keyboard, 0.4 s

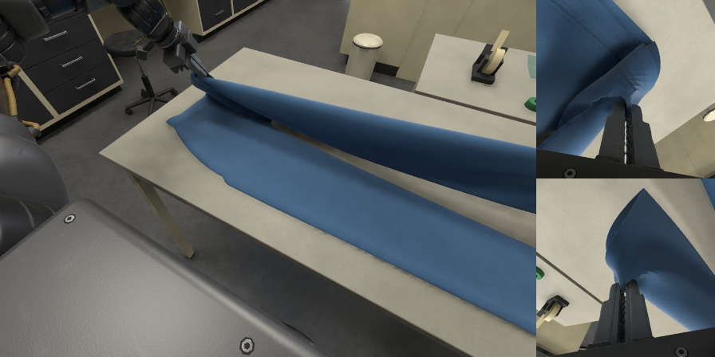R 566 299 280, 14 86 49, -81 39 -44, 3. L -191 367 679, 36 86 37, -2 -39 92, 4. Base. Head 30 52. Camera 494, 0 79 62, 100 0 0

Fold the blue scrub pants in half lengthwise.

R> x1 L> s1 x1 B -52 0 0.0
